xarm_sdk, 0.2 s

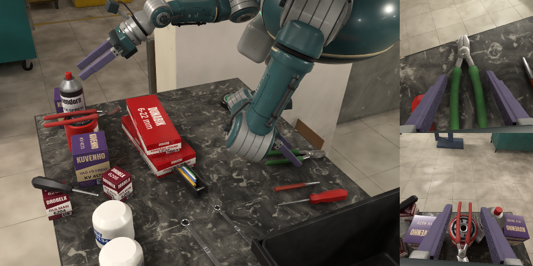R 537 137 241, 65 53 -55, 64 -77 0, 48. L 26 -28 17, -58 -33 -74, -50 87 0, 67. Camera -33 851 669, 28 -77 -57, -93 -36 2
right.set_servo_cartesian([536.7, 137.3, 241.3, 180.0, -56.9, 39.6])
right.set_gripper_position(507)
left.set_servo_cartesian([25.8, -28.1, 17.2, 179.6, -41.9, -150.0])
left.set_gripper_position(710)

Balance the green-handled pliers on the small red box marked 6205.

right.set_servo_cartesian([536.7, 137.4, 241.3, 180.0, -56.9, 39.6])
left.set_servo_cartesian([25.6, -28.3, 16.8, 179.7, -41.8, -150.0])
left.set_gripper_position(285)
